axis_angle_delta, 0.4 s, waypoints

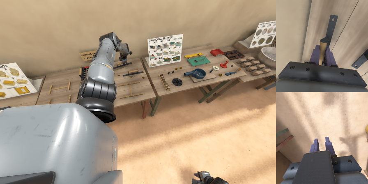R 554 -130 780, 0 -1 -100, 0 -100 1, 24. L 74 935 898, -13 41 -90, 29 -85 -43, 19. Base. Head 85 58. Camera 166 69 1617, 5 53 -85, 100 -9 0

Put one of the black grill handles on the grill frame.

right position: 0.1 0.0 0.0
left position: -0.7 -8.3 6.5; rotation: -0.49 0.13 0.86 1.0; gripper: 0.0
base: 0.0 0.0 0.0
